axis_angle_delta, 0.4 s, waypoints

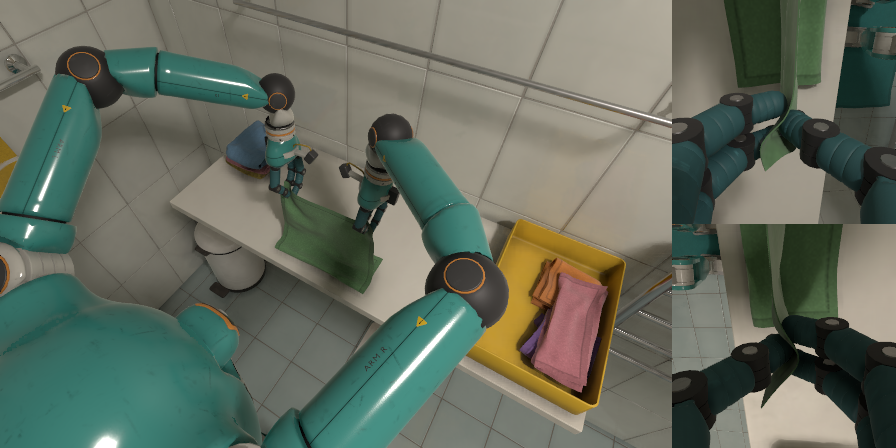R 519 -68 1019, -14 8 -99, 99 6 -14, 0, tips 0 -4 143, 12 7 145, -12 7 145. L 505 134 1019, -13 -8 -99, -99 -6 14, 0, tips 0 6 143, 12 -7 145, -12 -6 145. Base. Camera 97 -316 1667, 48 37 -79, 59 -81 -2

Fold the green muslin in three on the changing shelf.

right position: 0.9 0.1 -0.9; rotation: -0.07 -1.00 -0.04 0.8; thumb: 0.0 0.9 -0.4; index: 0.0 -0.7 -0.3; middle: 0.0 -0.8 -0.4
left position: 0.9 0.2 -0.9; thumb: 0.0 -1.0 -0.5; index: 0.0 0.8 -0.3; middle: 0.0 0.9 -0.4
base: 0.1 0.0 0.0
